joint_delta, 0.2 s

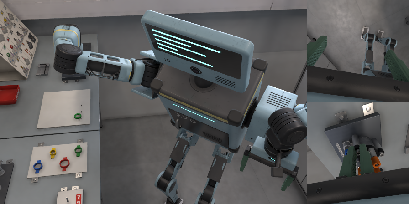R joints 144 41 81 101 80 70 -2, 46 -746 87, -7 -20 -98, 64 -77 11, 9. L joints 31 128 30 129 -43 85 -133, 319 292 244, 0 0 -100, 0 -100 0, 110. Torso joints 366. Base. Camera 909 260 951, -65 -38 -66, -53 85 3

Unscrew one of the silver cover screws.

R522499500502488482265491 L499500500500500499500500 B500500500
